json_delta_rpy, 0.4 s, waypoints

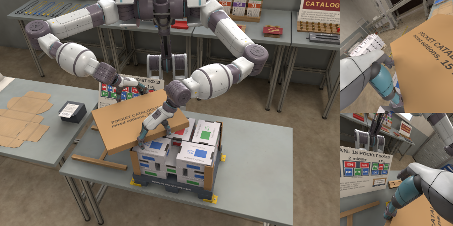R 460 -166 1031, -1 -1 -100, -57 83 -1, 119, tips 27 -11 152, 30 130 153, 5 132 154. L 744 -19 1034, 0 0 -100, -52 85 0, 118, tips 17 9 151, 29 -130 154, 6 -130 155. Base. Camera 1681 117 2035, -74 -5 -67, -2 100 -5

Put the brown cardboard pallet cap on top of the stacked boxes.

{"right": {"position": {"x": 28.5, "y": 144.2, "z": 2.1}, "rotation": {"roll": 1.0, "pitch": -0.7, "yaw": -20.3}, "thumb": {"thumb_x": -9.3, "thumb_y": -1.9, "thumb_z": -2.2}, "index": {"index_x": 0.0, "index_y": -0.7, "index_z": 0.6}, "middle": {"middle_x": -4.8, "middle_y": -7.2, "middle_z": 1.1}}, "left": {"position": {"x": 52.3, "y": 40.8, "z": -1.4}, "rotation": {"roll": 0.3, "pitch": 0.2, "yaw": -19.9}, "grip": 0.98, "thumb": {"thumb_x": 8.5, "thumb_y": 0.6, "thumb_z": 0.1}, "index": {"index_x": 4.5, "index_y": -0.9, "index_z": 0.2}, "middle": {"middle_x": 0.1, "middle_y": 0.5, "middle_z": -0.1}}, "base": {"forward": 0.0, "left": 0.1, "turn_left": 0.0}}
